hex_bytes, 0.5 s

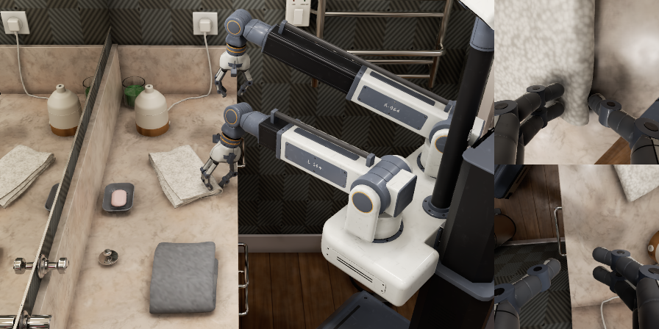R -33 1114 1737, -8 100 4, -100 -8 -2, 34, tips 0 -26 146, 12 25 147, -12 25 147. L -78 1283 1485, -28 95 -13, 87 30 39, 25, tips 0 21 146, 12 -21 146, -12 -21 147. Camera 1308, 1 63 78, 100 -1 0

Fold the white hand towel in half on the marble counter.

800800800800800800BA98008008008008008008008008008037B5821ACA7F4807EF58007A280080085B7FF800857800
